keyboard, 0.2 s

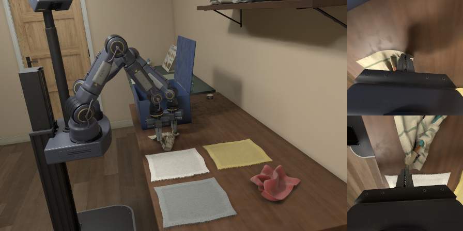R -127 639 1474, 0 100 1, 98 0 21, 2. L -49 683 1678, 0 100 0, 98 0 -20, 2. Base. Camera 711, -3 33 94, 100 8 0

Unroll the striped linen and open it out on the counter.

L> d3 r10 w3 x1
